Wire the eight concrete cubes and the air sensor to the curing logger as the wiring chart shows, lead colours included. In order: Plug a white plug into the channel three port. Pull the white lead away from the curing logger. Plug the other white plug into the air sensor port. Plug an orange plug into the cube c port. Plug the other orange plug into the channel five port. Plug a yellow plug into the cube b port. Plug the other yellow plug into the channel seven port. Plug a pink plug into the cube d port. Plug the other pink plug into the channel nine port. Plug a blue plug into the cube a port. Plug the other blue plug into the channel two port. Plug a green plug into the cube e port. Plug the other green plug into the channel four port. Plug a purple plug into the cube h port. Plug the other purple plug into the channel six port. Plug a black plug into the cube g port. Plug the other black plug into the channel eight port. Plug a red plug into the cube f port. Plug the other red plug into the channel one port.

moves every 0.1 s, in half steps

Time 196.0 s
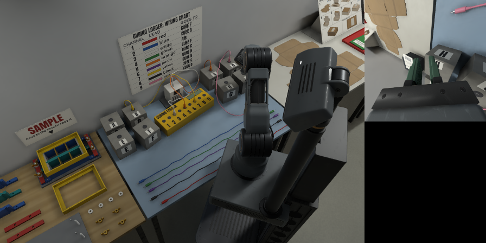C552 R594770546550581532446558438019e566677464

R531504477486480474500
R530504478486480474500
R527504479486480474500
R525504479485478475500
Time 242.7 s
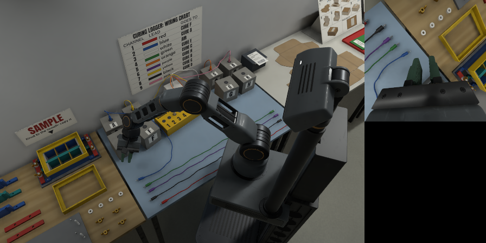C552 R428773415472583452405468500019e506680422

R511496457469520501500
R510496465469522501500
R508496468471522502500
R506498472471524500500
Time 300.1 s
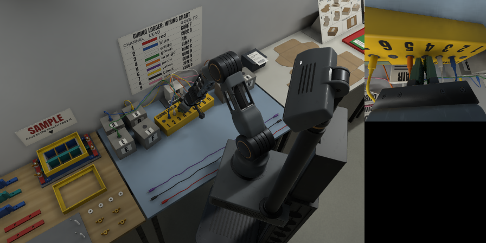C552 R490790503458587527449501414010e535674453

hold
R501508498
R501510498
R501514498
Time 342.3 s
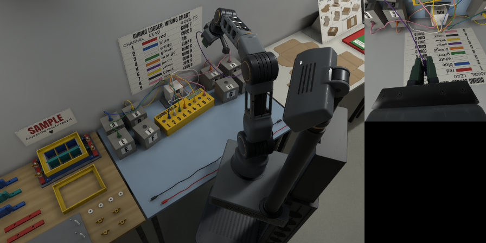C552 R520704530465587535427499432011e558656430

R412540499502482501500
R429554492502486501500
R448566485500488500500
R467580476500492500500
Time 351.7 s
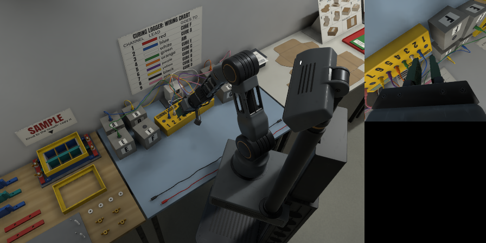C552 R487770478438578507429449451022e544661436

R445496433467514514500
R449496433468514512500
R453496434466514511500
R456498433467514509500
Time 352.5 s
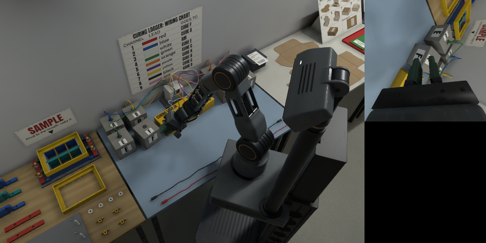C552 R467770450428568486432427497019e535662431

R470502431464512501504
R472502432464512501500
R475504434465512499500
R477506435466512498500
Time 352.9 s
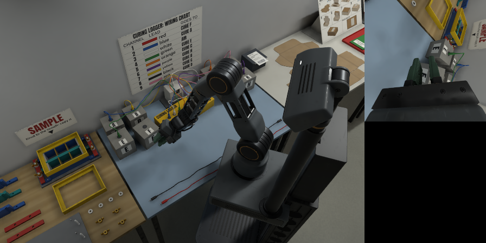C552 R461770436425562476433429522022e530663428

R480508434464514497500
R482510434464512497497
R484512433465512495500
R488512435466512493507
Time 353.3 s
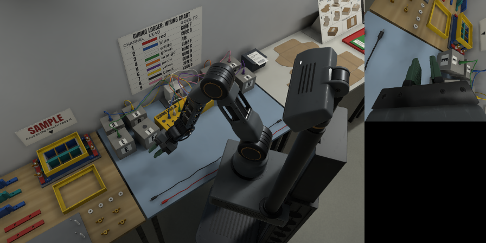C552 R457772422424557468435439546023e525665424

R492514437467512491500
R493516438467512491500
R494518436466512489500
R499520436466512487500
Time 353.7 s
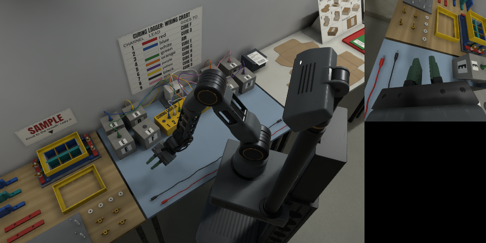C552 R455776408425554461436458565020e518668420

R501520436468512488500
R504522438468514488500
R505526441469514486500
R507530446472512485500
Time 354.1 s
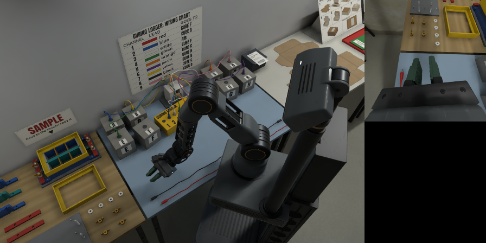C552 R456781395426551456441481578020e512673414

R507534451474510486500
R509542462479508488500
R508548473485506493500
R505554485493504497500
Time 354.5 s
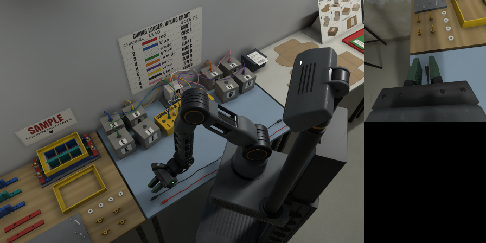C552 R457789386427550453445498583020e504680409

R502554492496502498500
R499546497
R500534500
R500520500
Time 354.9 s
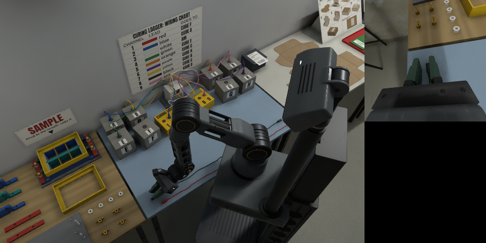C552 R457799385427550453446500584020e497689409

R499510502
hold
hold
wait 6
R500502500
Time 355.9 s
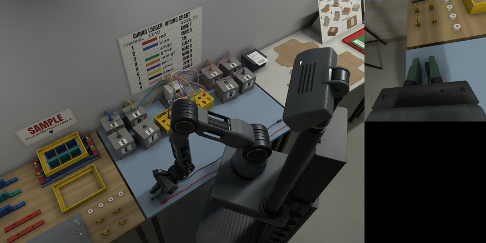C552 R457800385427550453446500584020e497691409

R500504500
R500510500
R499514502
R499518502
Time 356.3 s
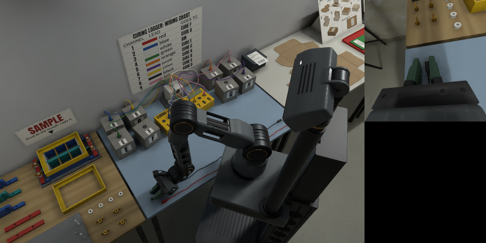C552 R457802385427550453446500584020e495692409

R499516502
R500512500
R500510500
R500506500
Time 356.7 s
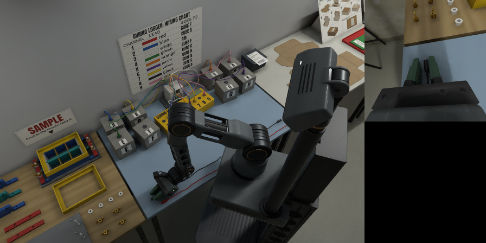C552 R457805386427550453446500584020e494695409

hold
hold
R500500500500500500480
hold
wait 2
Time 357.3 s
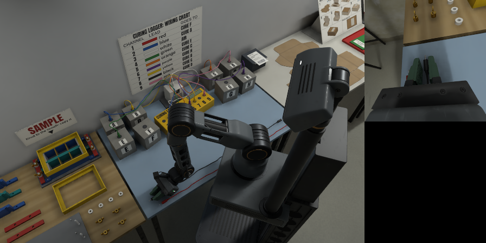C552 R457805386427550453446500584013e494696409

hold
hold
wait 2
R499498502
R499494502
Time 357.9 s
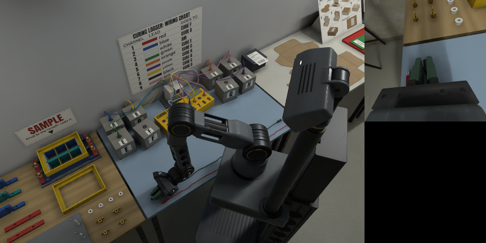C552 R457805386427550453446500584010e494696409

R501482503
R499470502
R497454505
R493442510497498501500
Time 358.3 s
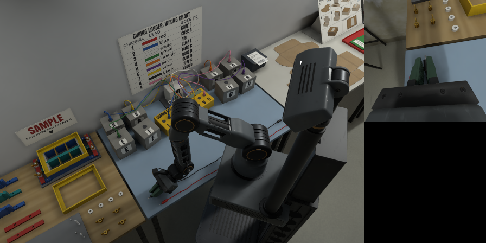C552 R456798387427550453446500584010e497690410

R486430520497496501500
R480422528498494504500
R481418537501490507500
R484418545503486508500
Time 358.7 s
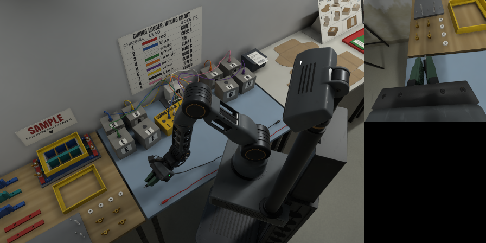C552 R453781393428547449441498581010e508677415

R487422551509484509500
R495426555516484509500
R504434554522482510500
R509442557525482512500
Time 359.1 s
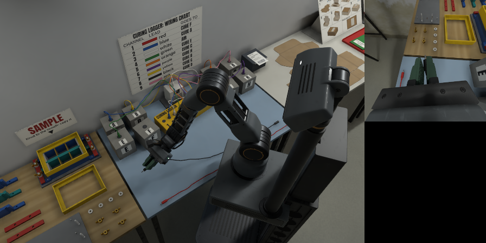C552 R453766405432549446432484571010e521667420

R514450555527482513500
R517458554528482511500
R519464550529482509500
R520466549530484507500
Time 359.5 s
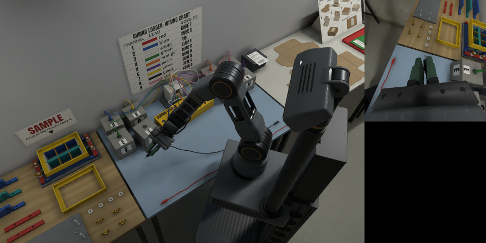C552 R457758416435555448425465557010e532661422

R522468548532484508500
R525472547532484508500
R525476547532484506500
R525478547532486506500
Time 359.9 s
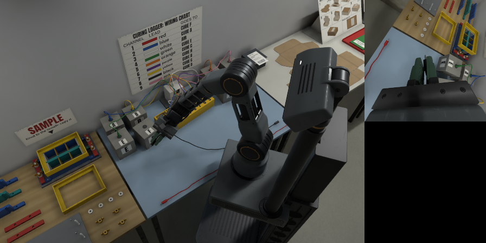C552 R462752426438564455422450538010e541657420

R526478545531486505500
R527478546531484503500
R527480546532484502500
R528482544532486502500
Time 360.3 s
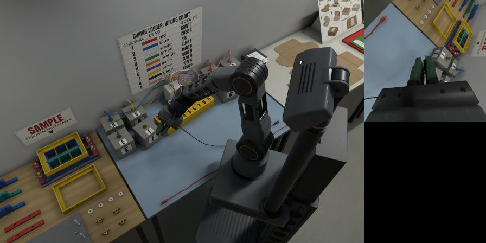C552 R468747436440571464420442516010e548655418

R531482543532486502500
R533482544532484502500
R533482544532484502500
R533482544533486500500
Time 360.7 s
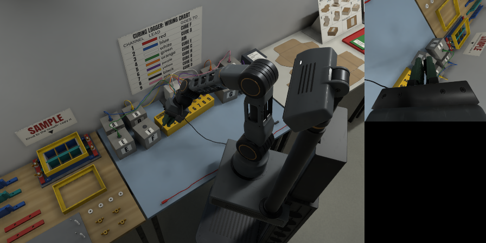C552 R475744445443578475421439493010e555654414

R533482544532486497500
R535482543532484497500
R535482543532484497500
R536482541532486497500
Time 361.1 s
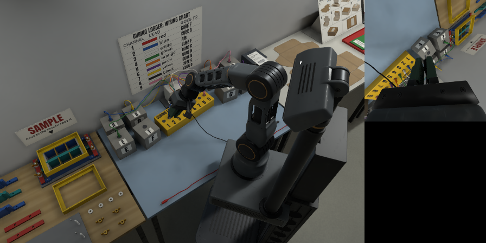C552 R483740454446583488422445471010e560653410

R536482541533486495500
R538482542532486493500
R539482540532484493500
R539480540532484493500
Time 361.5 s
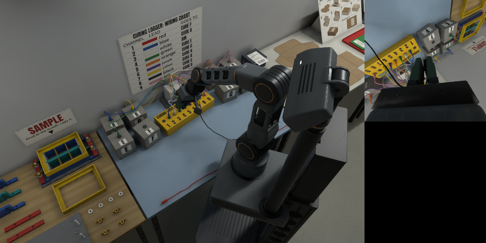C552 R491736462451587502424458450010e565653406

R538480537530486492500
R538478537531486490500
R539478535532486488500
R541478534530486487500
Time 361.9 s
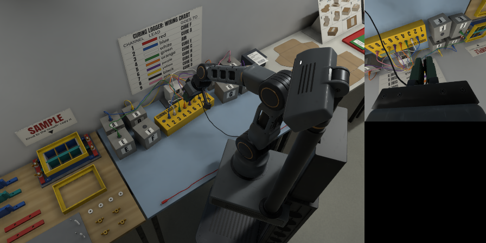C552 R499731470456588517428477435010e569653401

R541478534528486487500
R542478537528486487500
R545482541525486489500
R552488544521488492500
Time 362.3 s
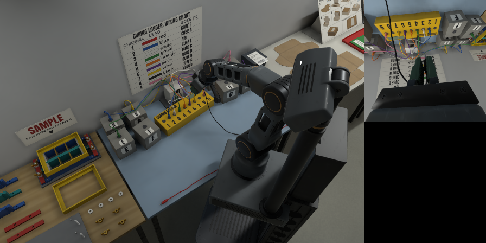C552 R509727478461587529434495425010e571654397

R558496551516492494500
R564502558509496495500
R567506564503496497500
R570510567
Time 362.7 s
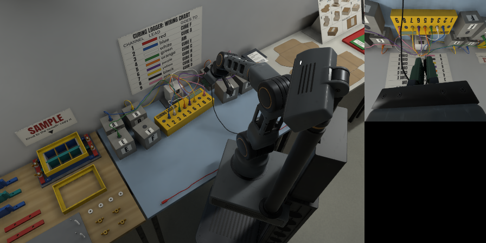C552 R523727490462587532438502422010e567653398

R572512568500498500500
R572514568500498500500
R569516571
R563518573500498500500
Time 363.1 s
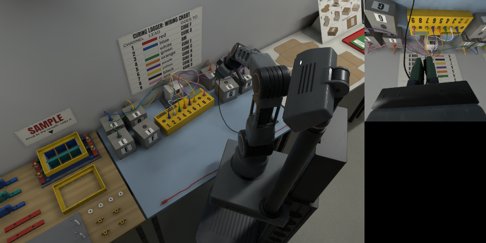C552 R538730505461587532439502421010e563653409

R555524576
R550532578
R546536583
R543540584
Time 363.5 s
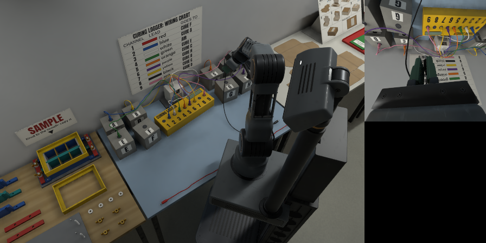C552 R548737521461587531440501420010e564655427

R539542582
R537546578
R529554571
R522566563
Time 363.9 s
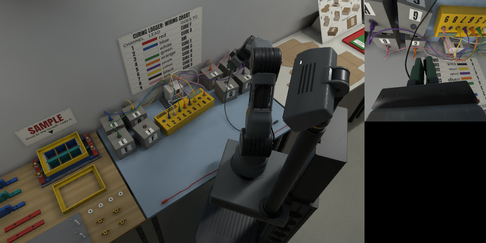C552 R556747537461587531440501420010e567662445

R512576550
R504584539
R500582529
R498576519
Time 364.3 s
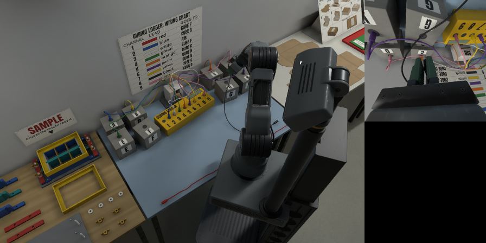C552 R557764544461587531439501420010e569672458

R498564510
R497550505
R498534504
R497524501
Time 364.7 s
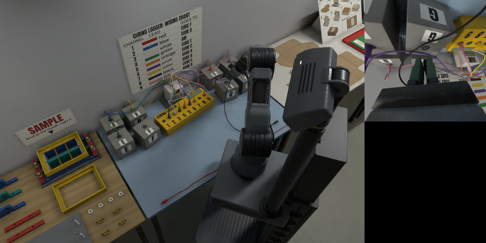C552 R557773546461587531439501421010e570677464

R498514499
R500506500
hold
R500500500
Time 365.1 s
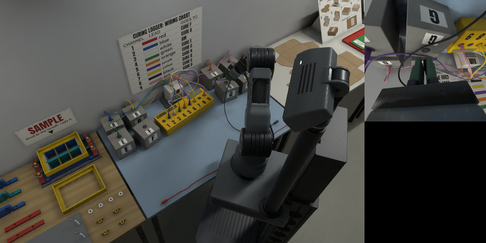C552 R557775546461587531439501421010e570678464

hold
hold
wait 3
R498500499
hold
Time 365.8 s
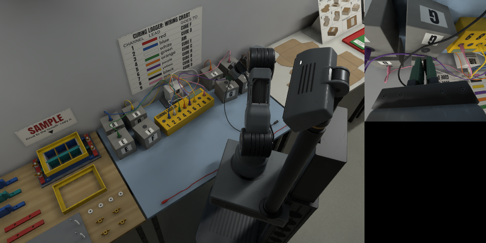C552 R557775546461587531439501421010e570678464

hold
hold
hold
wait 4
R499496502501498498500
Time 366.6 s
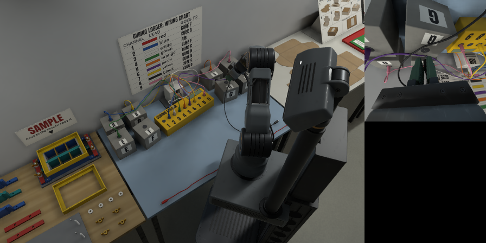C552 R557775545461587531439502421010e570678464

R497490501
R495474502500496500500
R491462500500492500500
R486454502498486499500
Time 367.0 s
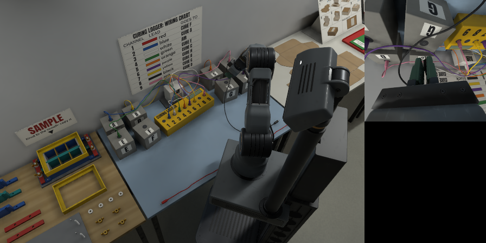C552 R555769546460587530443502418010e569676463

R479458503498482499500
R472470507500478500500
R468486507500476500500
R471506506500480500500
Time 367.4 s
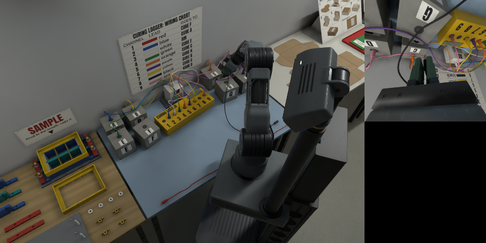C552 R549764547457587523457502410010e567676463

R480522506500486500500
R488534503500490500500
R496540500
R503538499
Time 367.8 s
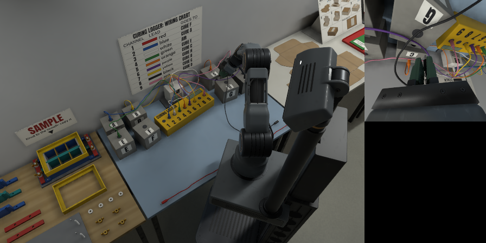C552 R547771548455587520462502407010e566680467

R508532497
R516520499
R523510497500502500500
R528504495
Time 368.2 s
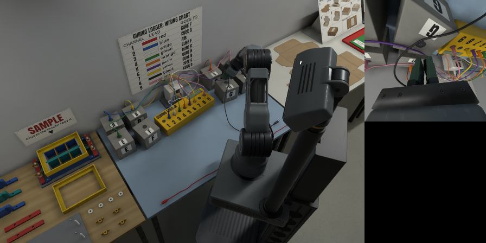C552 R551775547456587520461502408010e568682468

R528502495500504500500
R526502496
R521502497500502500500
R515502496500502500500
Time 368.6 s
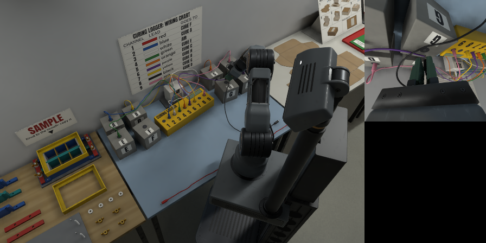C552 R556775546456587521460502408010e570682468

R507500499
hold
hold
hold
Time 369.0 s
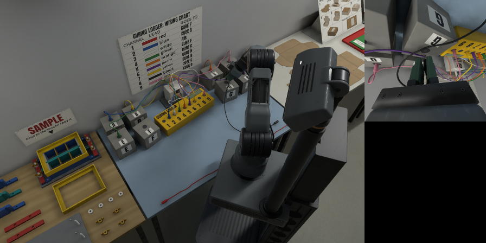C552 R557775546456587521459502409010e571682468

hold
hold
hold
hold
hold
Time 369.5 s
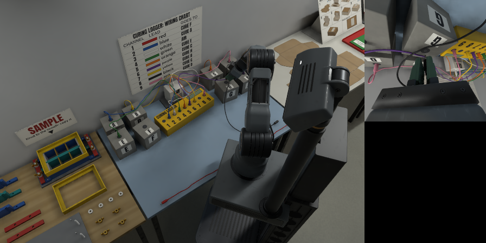C552 R557775546456587521459502409010e571682468

hold
R501502498
hold
R501504498
R502508496501500503500
